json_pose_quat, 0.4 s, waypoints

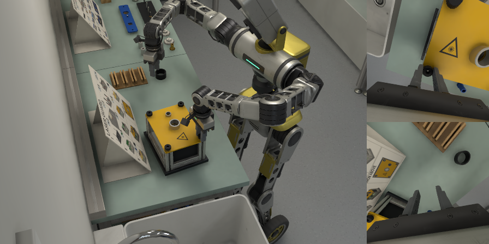R 320 -380 172, 0 0 -100, -85 -53 0, 40. L 388 30 146, 0 0 -100, -16 -99 0, 24. Base. Camera 1179 964 1475, -42 -56 -72, -80 61 0
{"right": {"position": [0.320, -0.380, 0.172], "rotation": [0.002, -0.876, 0.483, 0.001], "gripper": 0.040}, "left": {"position": [0.388, 0.030, 0.146], "rotation": [0.001, 0.997, -0.079, 0.001], "gripper": 0.024}, "base": [0.000, 0.000, 0.000]}

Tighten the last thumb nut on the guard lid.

{"left": {"rotation": [0.001, 0.875, -0.484, 0.001], "gripper": 0.000}}
